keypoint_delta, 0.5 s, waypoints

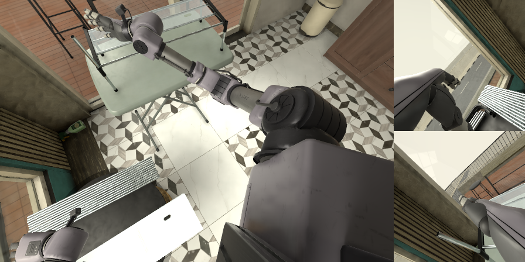R -370 410 503, -86 21 -47, -46 9 88, 30, tips 55 103 74, 30 143 97, 5 153 102, -20 146 96, -44 122 85. L -510 648 -140, -38 91 -16, 92 39 2, 96, tips 15 12 123, 26 -105 124, 5 -106 125, -16 -106 122, -40 -102 103. Camera 1464, 0 93 36, 100 0 0

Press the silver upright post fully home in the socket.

R489470499511550512512535503t500500500i500500500m500500500r500498501l500500500 L500500499500500500500500503
